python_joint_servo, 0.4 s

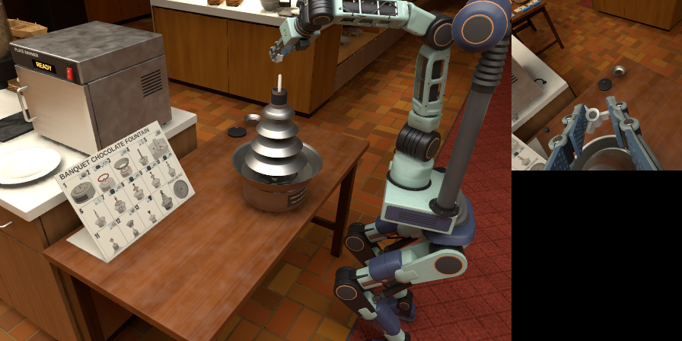R joints -60 0 -31 85 -50 83 76, 509 25 513, 53 -56 -63, -73 -69 0, 31. Torso joints 186. Base. Camera 151 1313 923, 27 -80 -54, -95 -33 1
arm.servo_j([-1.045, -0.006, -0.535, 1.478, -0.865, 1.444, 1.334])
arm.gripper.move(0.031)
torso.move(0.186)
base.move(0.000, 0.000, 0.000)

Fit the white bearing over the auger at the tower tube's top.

arm.servo_j([-1.090, 0.022, -0.471, 1.444, -0.867, 1.537, 1.398])
arm.gripper.move(0.019)
